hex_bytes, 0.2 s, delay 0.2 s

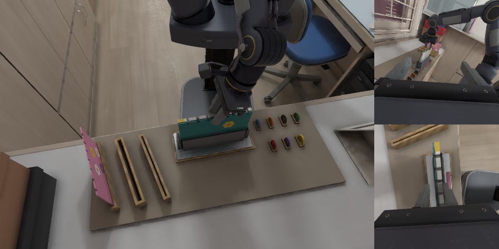R 53 503 335, -34 94 -5, -17 -1 99, 30. L 475 346 577, -89 7 -45, -44 -31 84, 110. Camera 684, -4 85 52, 100 4 0

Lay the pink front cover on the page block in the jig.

88E7F37718738046BFBB3800800800800800800000
